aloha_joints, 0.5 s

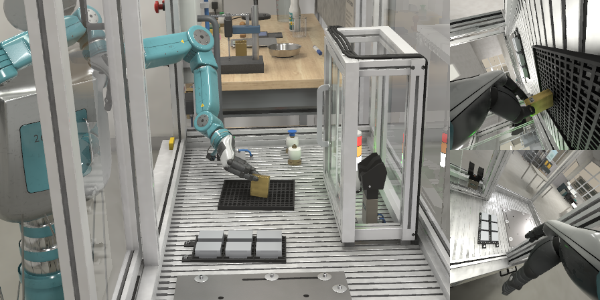R joints 123 8 -77 110 -99 105 -80, 408 34 343, 0 0 -100, 100 0 0, 96, tips 15 -12 123, 21 106 124, 4 106 125. L joints 22 95 -61 123 -59 -33 69, 455 423 69, 76 42 -49, -51 86 -5, 2, tips 16 -35 123, 16 -59 125, 7 -45 62. Torso joints 251. Camera 1726 -880 818, -68 64 -35, 69 72 -4
[0.379, 1.657, -1.066, 2.149, -1.028, -0.573, 1.198, 0.02, 0.016, -0.035, 0.123, 0.016, -0.059, 0.125, 0.007, -0.045, 0.062, 2.155, 0.133, -1.347, 1.920, -1.731, 1.827, -1.403, 1.00, 0.015, -0.012, 0.123, 0.021, 0.106, 0.124, 0.004, 0.106, 0.125, 0.251]

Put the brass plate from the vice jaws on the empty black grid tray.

[0.369, 1.623, -1.075, 2.116, -1.058, -0.578, 1.207, 0.00, 0.018, -0.068, 0.107, 0.023, -0.025, 0.106, 0.007, -0.045, 0.062, 2.155, 0.131, -1.348, 1.917, -1.732, 1.826, -1.404, 1.00, 0.015, -0.012, 0.123, 0.021, 0.106, 0.124, 0.004, 0.106, 0.125, 0.251]
